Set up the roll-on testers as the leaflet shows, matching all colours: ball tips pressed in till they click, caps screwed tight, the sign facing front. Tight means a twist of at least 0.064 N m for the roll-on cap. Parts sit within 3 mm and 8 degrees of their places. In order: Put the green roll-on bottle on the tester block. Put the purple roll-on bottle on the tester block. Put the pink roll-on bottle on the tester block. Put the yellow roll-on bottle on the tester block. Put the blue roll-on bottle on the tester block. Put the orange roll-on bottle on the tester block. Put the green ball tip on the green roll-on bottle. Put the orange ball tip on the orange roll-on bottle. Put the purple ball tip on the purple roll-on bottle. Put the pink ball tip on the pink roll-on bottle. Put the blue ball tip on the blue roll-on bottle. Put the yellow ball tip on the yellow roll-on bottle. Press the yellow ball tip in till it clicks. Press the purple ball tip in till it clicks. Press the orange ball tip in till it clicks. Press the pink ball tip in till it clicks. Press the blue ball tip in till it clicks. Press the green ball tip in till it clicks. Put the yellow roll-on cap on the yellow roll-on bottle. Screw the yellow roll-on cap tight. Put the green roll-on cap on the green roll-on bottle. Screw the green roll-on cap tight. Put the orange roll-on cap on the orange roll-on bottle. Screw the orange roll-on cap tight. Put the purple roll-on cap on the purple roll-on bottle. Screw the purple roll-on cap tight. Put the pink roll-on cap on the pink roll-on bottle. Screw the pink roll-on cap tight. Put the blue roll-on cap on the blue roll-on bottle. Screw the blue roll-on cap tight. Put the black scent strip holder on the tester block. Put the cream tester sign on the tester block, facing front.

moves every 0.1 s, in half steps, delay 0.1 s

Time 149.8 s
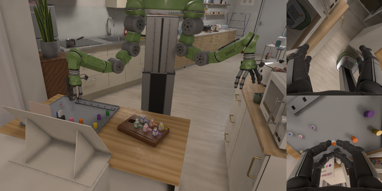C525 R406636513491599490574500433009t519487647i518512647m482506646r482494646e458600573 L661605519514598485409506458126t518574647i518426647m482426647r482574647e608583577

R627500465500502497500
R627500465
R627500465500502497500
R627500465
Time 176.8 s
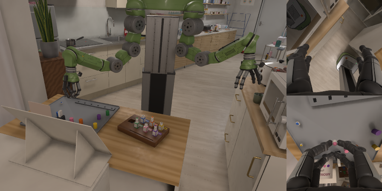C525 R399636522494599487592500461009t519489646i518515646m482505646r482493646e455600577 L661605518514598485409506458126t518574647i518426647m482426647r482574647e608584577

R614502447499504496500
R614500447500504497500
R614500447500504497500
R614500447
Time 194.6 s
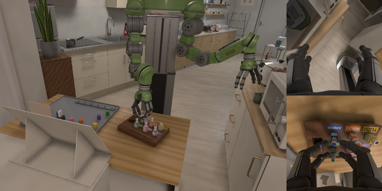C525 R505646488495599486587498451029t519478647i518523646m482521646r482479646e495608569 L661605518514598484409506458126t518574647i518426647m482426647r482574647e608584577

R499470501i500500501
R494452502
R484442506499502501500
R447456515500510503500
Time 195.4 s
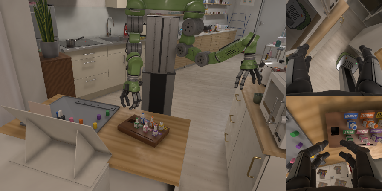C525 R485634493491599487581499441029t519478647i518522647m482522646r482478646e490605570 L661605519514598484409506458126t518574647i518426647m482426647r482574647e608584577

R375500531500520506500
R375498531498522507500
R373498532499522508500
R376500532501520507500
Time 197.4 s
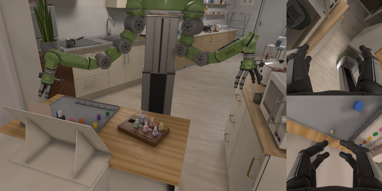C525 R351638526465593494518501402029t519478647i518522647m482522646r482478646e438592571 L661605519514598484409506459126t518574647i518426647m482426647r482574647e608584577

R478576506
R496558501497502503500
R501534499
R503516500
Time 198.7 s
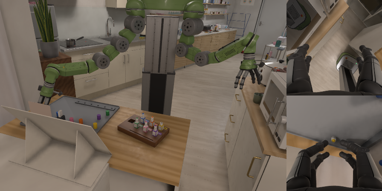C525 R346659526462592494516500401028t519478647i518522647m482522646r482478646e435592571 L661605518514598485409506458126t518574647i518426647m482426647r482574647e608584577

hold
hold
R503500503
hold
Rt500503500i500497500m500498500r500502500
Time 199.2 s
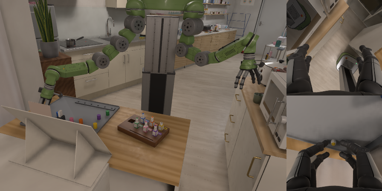C525 R346661526463593494516500401028t519478647i518522647m482522646r482478646e434591571 L661605519514598484409506458126t518574647i518426647m482426647r482574647e608584577

Rt500505500i500494500m500496500r500504500
Rt500505500m500496500r500504500
Rt500505500i500494500m500496500r500504500
Rt500505500i500494500m500496500r500504500
Rt500505500i500494500m500496500r500504500
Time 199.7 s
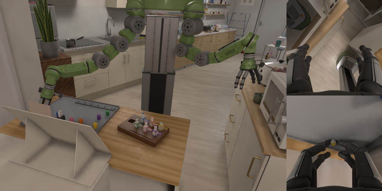C525 R346661526463593494516500401018t519483647i518517647m482518646r482482646e434591571 L661605518514598484409506458126t518574647i518426647m482426647r482574647e608584577

Rt500505500i500494500m500496500r500504500
Rt500501500i500499500m500496501r500504501
Rm500496500r500504500
Rt500500499m500495500r500505500
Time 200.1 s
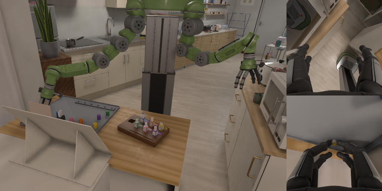C525 R346661526463593494516500401011t519487647i518514647m482513647r482486647e434591571 L661605519514598484409506458126t518574647i518426647m482426647r482574647e608584577

Rm500494500r500506500
R501496501m500495500r500505500
R501494501m500495500r500505500
R501488501t500504499i500494498m500496498r500504498
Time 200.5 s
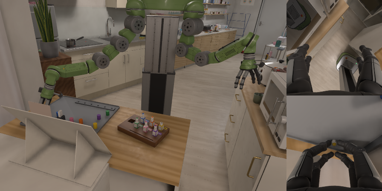C525 R346661526463593494516500401012t519486647i518514647m482507647r482492647e434591571 L661605518514598484409506458126t518574647i518426647m482426647r482574647e608584577

R501480501t500505498i500492497m500495497r500505497
R501470501t500504498i500494497m500496497r500504497
R501464501t500504499i500494498m500496498r500504498
R501468501
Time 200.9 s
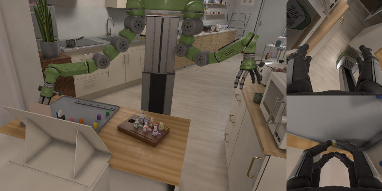C525 R346657526463593494516500401010t519487646i518513646m482506646r482493646e435592571 L661605518514598484409506458126t518574647i518426647m482426647r482574647e608584577

R504478502
hold
R501494501
hold
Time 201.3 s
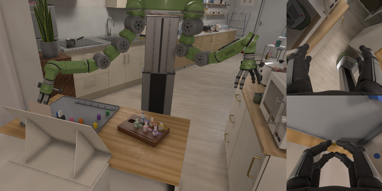C525 R347653526463593494516500401010t519487647i518513647m482506646r482493646e436592571 L661605519514598484409506458126t518574647i518426647m482426647r482574647e608584577

hold
R501486501
R504470502
R513446499
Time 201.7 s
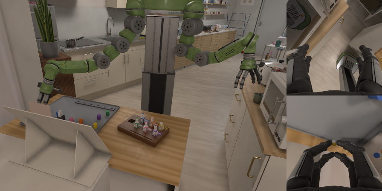C525 R347652526463593494516500401010t519487647i518513647m482506646r482493646e435592571 L661605518514598484409506458126t518574647i518426647m482426647r482574647e608584577

R526432496
R555432486
R586444477t500505498i500493498m500495498r500505498
R609468473t500506498i500492498m500494498r500506498
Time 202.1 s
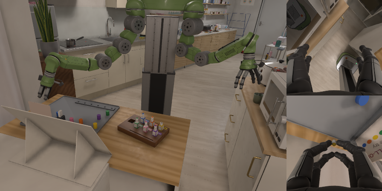C525 R353639525462592494516500401010t519487647i518513647m482506646r482493646e439594571 L661605519514598484409506458126t518574647i518426647m482426647r482574647e608584577

R621488468i500491497m500493497r500507497
R625498466t500507497
R625500467m500493497r500507497
R625502467
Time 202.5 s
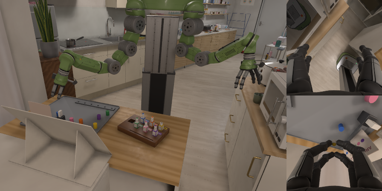C525 R378634518462592493516500401009t519488647i518513647m482506646r482494646e454602572 L661605518514598485409506458126t518574647i518426647m482426647r482574647e608584577

R624500468
R624500468
R625502466
R625502466500500500500
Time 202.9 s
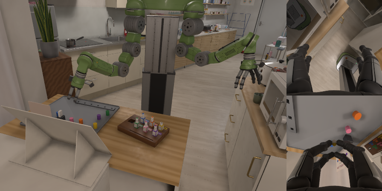C525 R405634510462592494516500401009t519488646i518513647m482506646r482494646e468607573 L661605518514598485409506458126t518574647i518426647m482426647r482574647e608584577

R624502468
R624500468
R624500468
R624500468
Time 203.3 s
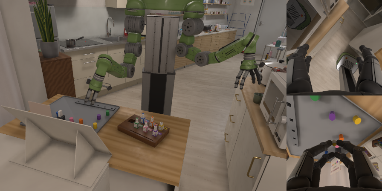C525 R431635503461592493516500401009t519488646i518513647m482506646r482494646e478609574 L661605518514598485409506458126t518574647i518426647m482426647r482574647e608584577

R624502468
R624502468
R624500468
R624498468
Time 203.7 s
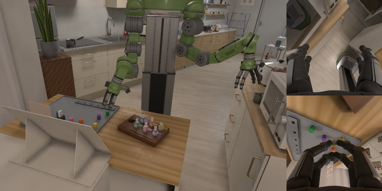C525 R459635495461592494516500401009t519488646i518513647m482506646r482494646e487607570 L661605518514598485409506458126t518574647i518426647m482426647r482574647e608584577

R622500469
R619500469499500499500
R619500469
R621498468
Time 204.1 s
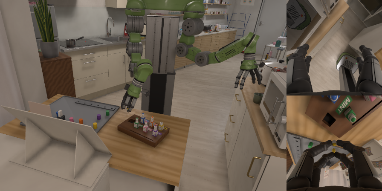C525 R486635488461592494516500401009t519488646i518513647m482506646r482494646e496604563 L661605518514598485409506458126t518574647i518426647m482426647r482574647e608584577

R621498468
R619498469499500499500
R615500470
R598508475
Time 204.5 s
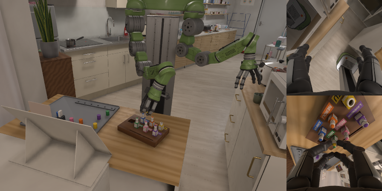C525 R513635480461592494515500401009t519488646i518513647m482506646r482494646e509597554 L661605518514598485409506458126t518574647i518426647m482426647r482574647e608584577

R575518482
R542526490
R513526497
R499516501
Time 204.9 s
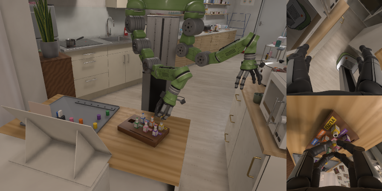C525 R530639476460592494515500401009t519488646i518513647m482506646r482494646e518590548 L662605518514598484409506458126t518574647i518426647m482426647r482574647e608584577

Rt500505498m500494497r500506497
Rt500503499i500493498m500496499r500504499
hold
hold
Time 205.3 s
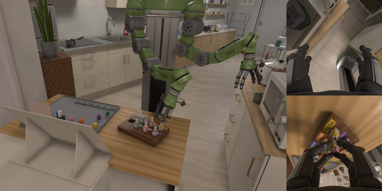C525 R530641475461592493515499401009t519488647i518513647m482506646r482494646e518590548 L661605518514598484409506459126t518574647i518426647m482426647r482574647e608584577

Ri500494497m500496498r500504498
R496498504
R493498504
hold
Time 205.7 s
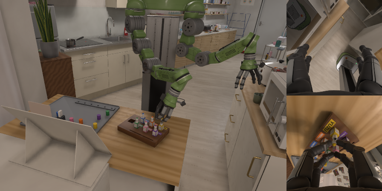C525 R530641475461592493515499401009t519487647i518513647m482506646r482493646e518591548 L662605518514598485409506458126t518574647i518426647m482426647r482574647e608584577

hold
hold
R499502501503500503500
R499506499505500503500
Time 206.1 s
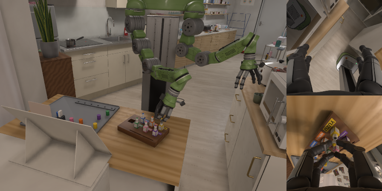C525 R529641475461592493515499401009t519487647i518513647m482506646r482493646e518591548 L661605518514598484409506458126t518574647i518426647m482426647r482574647e608584577

R500506497505500503500
R499508499504500502500
R499508501
R499504501
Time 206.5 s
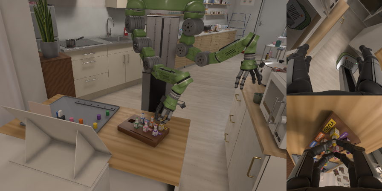C525 R530643475459591497515504401009t519487647i518513646m482506646r482493646e519587545 L662605518514598485409506458126t518574647i518426647m482426647r482574647e608584577

R498502504
hold
hold
hold
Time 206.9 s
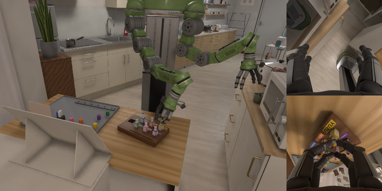C525 R530644475459591497515503401009t519487647i518513646m482506646r482493646e519587545 L661605519514598484409506458126t518574647i518426647m482426647r482574647e608584577

Rt500502499i500497499m500498499r500502499
Rt501500500i500500501m500499500r500501500
Rt500499500i500501500m500501500r500499500
Rt500498500i500502500m500502500r500498500
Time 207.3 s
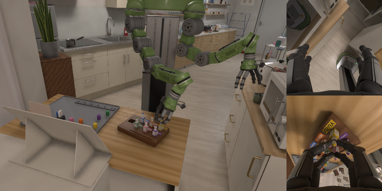C525 R530644475459591497515504401011t519487647i518514647m482507647r482493646e519587545 L661605518514598485409506458126t518574647i518426647m482426647r482574647e608584577

Rt500498500i500502500m500503500r500497500
Rt500497500i500503500m500503500r500497500
Rt500492500i500508500m500512500r500488500
Rt500493500m500513500r500488500
Rt500496500i500504500
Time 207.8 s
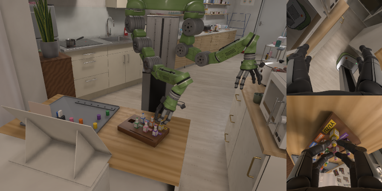C525 R530644475459591497515504401019t519482647i518517647m482511646r482488646e519588545 L661605518514598485409506458126t518574647i518426647m482426647r482574647e608584577

hold
hold
hold
R497490503
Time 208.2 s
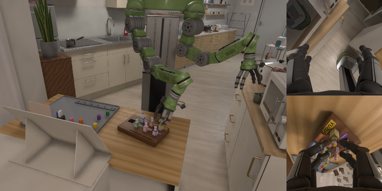C525 R530644475459591497515504401028t519478647i518522647m482522647r482478646e519588545 L661605518514598484409506458126t518574647i518426647m482426647r482574647e608584577

R498478504
R497468503501500489500
R490466501502500469500
R484474500502500460500
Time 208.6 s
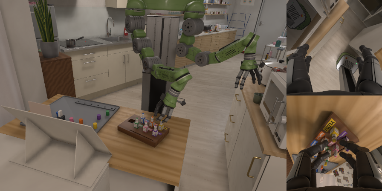C525 R530639475465594497516503401027t519478647i518522647m482522647r482478646e518588546 L662605518514598485409506458126t518574647i518426647m482426647r482574647e608584577

R486488502502500466500
R491496502500500479500
hold
hold
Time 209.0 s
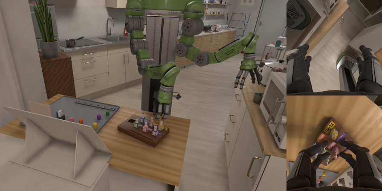C525 R528637474486599497516500401027t519478647i518522647m482522647r482478646e511592547 L661605518514598485409506459126t518574647i518426647m482426647r482574647e608584577

hold
hold
Rt500506500i500495500m500495500r500505500
hold
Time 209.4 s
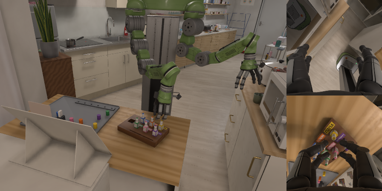C525 R529637474486599498516500401027t519478647i518521647m482522647r482478646e511592547 L662605518514598485409506458126t518574647i518426647m482426647r482574647e608584577

Rt500506500i500495500m500495500
Rt500506500i500495500m500495500r500505500
Rt500506500i500495500m500495500r500505500
Rt500506500i500495500m500495500r500505500
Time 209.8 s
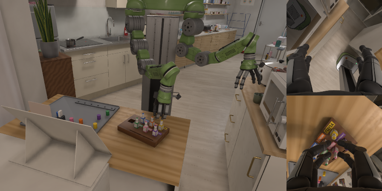C525 R528637474486599498516500401012t519486647i518515647m482516647r482484647e510592547 L661605518514598484409506459126t518574647i518426647m482426647r482574647e608584577

Rt500506500i500494500m500495500r500505500
Rt500506500i500494500m500495500r500505500
Rt500505500i500494500m500495500r500505500
Ri500494500m500495500r500505500
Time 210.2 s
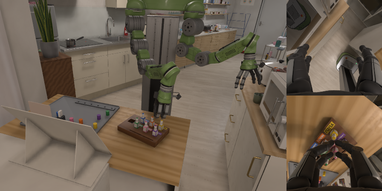C525 R529637474486599498516500401000t519494647i518509647m482510647r482490647e511592547 L662605518514598484409506458126t518574647i518426647m482426647r482574647e608584577

R499504501501500499500m500495500r500505500
R501512501t500508496i500488495m500491496r500509496
R503514503t500512493i500483491m500485492r500515492
R503514503499500499500t500517491i500477487m500479488r500521488
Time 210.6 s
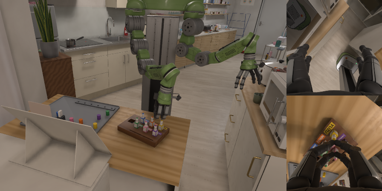C525 R529639474486599499516501401000t519495647i518506648m482506647r482494647e511592546 L661605518514598484409506458126t518574647i518426647m482426647r482574647e608584577

R498514504t500526483i500463474m500466476r500534476
R496514504t500526483i500463473m500465476r500535476
R494516502t499527484i500464475m500467478r500533478
R494520502t499522488i500469480m500472483r500527483
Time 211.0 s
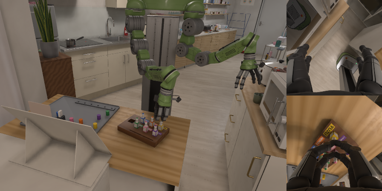C525 R529642474487599498516500401000t519497646i518506647m482505646r482495646e510593547 L662605519514598484409506458126t518574647i518426647m482426647r482574647e608584577

R493524504i500470481m500473483
R493530504t500518491i500475486m500478488r500522488
R493530504t500514494i500480490m500484492r500516492
Rt500509496i500486493m500490495r500510495
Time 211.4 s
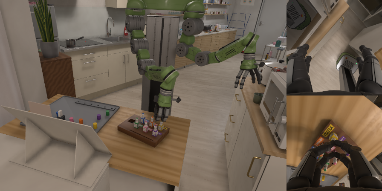C525 R530642474488599497516499401000t518497646i518507647m482505646r482495646e510593547 L662605519514598484409506458126t518574647i518426647m482426647r482574647e608584577

Rt500506498i500489495m500493497r500507497
hold
hold
R496502504501500501500
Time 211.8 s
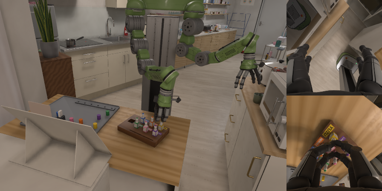C525 R530642474488599497516499401000t518498645i518508647m482506646r482494646e510593547 L661605519514598484409506458126t518574647i518426647m482426647r482574647e608584577

R497480503
R496470501
R493472504500500503500t501505497m500491496r500508496
R494484508i500486494r500509496
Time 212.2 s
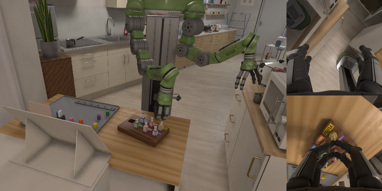C525 R529639474488599498516500401000t518497646i518508648m482506646r482494646e510593547 L661605518514598485409506459126t518574647i518426647m482426647r482574647e608584577

Rt500507496i500485493m500489495r500511495
Rt500509496i500483492m500487494r500513494
Rt500510495i500482491m500486493r500514493
Rt500511495i500481491m500485493r500515493
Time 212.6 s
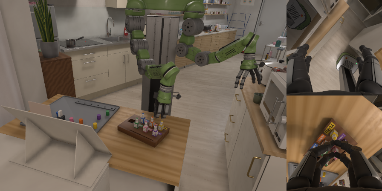C525 R529637475487599498516500401000t518497646i518508647m482506646r482494646e510592547 L662605519514598484409506458126t518574647i518426647m482426647r482574647e608584577

Ri500480490m500484492r500516492
R497502503t500512494i500478489m500482491r500517491
R497510503t500513493i500477488m500481490r500519490
R497516503t500514492i500476487m500480489r500520489
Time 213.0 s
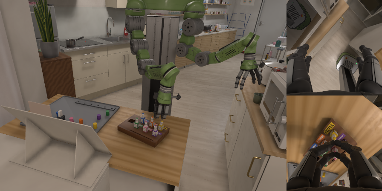C525 R529638474487599498516500401000t518497646i518507647m482505646r482495646e510592547 L661605518514598485409506458126t518574647i518426647m482426647r482574647e608584577

R496516501t500515492i500475486m500479488r500521488
R497516503500500500500i500474486m500478488r500522488
R497516503t500516491i500473484m500477487r500523487
R497516503t500518491
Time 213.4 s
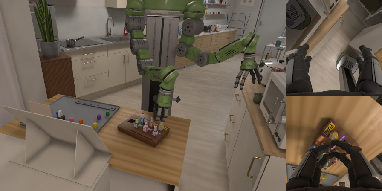C525 R528642474487599498516500401000t518497646i518507647m482505646r482495646e510593547 L661605518514598484409506458126t518574647i518426647m482426647r482574647e608584577

R497520505t501513494i500479489m500483491r500517491
R497526505t501509497i500485493m500490495r500510495
R497532505t501506498i500488495m500493497r500507497
R497534505503502503500
